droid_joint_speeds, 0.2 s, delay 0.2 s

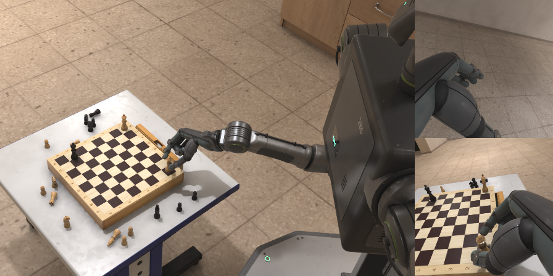R joints -14 5 117 -13 -52 79, 518 -336 491, 60 32 -73, 48 -88 0, 17, tips 18 30 148, 19 78 149, 7 52 87, -11 48 77, -26 46 70. L joints -21 71 121 31 -32 111, 506 521 682, 51 -58 -63, -68 -72 11, 114, tips 18 13 147, 25 -124 148, 5 -124 149, -15 -125 145, -33 -123 122. Torso joints 495. Camera 461 796 1699, -3 -72 -70, -100 -4 9

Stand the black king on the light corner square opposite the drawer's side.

[0.02, 0.02, 0.11, 0.03, -0.13, -0.02, 0.83, 0.000, 0.000, 0.000, 0.000, 0.000, 0.000, 0.000, 0.000, 0.000, 0.000, 0.000, 0.000, 0.000, 0.000, 0.000, 0.00, 0.00, 0.00, 0.00, 0.00, 0.00, 0.00, 0.000, 0.000, 0.000, 0.000, 0.000, 0.000, 0.000, 0.000, 0.000, 0.000, 0.000, 0.000, 0.000, 0.000, 0.000, 0.000]
